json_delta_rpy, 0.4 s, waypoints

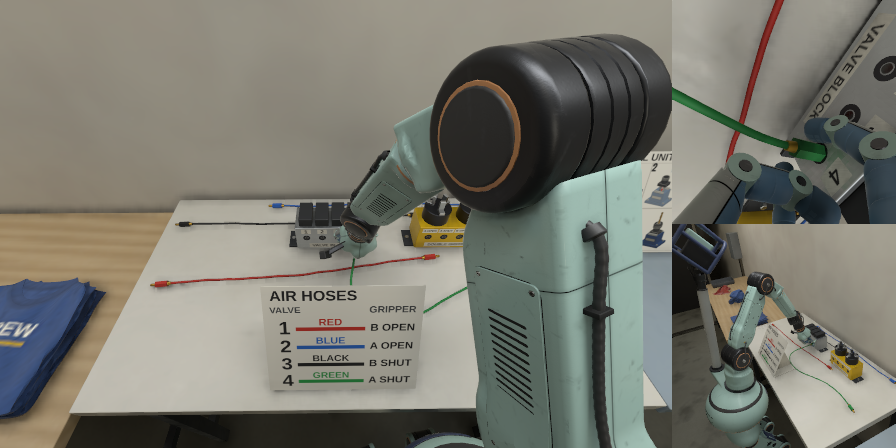R 494 40 60, 37 -7 -93, 90 -19 38, 38, tips 0 27 99, 23 13 146, -23 13 147. Base. Camera 50 193 670, 66 -15 -74, -22 -98 0

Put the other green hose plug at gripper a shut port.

{"arm": {"position": {"x": -26.5, "y": -40.3, "z": 85.9}, "rotation": {"roll": -0.1, "pitch": 0.6, "yaw": -12.9}, "thumb": {"thumb_x": 0.0, "thumb_y": 0.7, "thumb_z": 2.6}, "index": {"index_x": -0.1, "index_y": -0.1, "index_z": 0.1}, "middle": {"middle_x": 0.0, "middle_y": -0.2, "middle_z": 0.1}}}
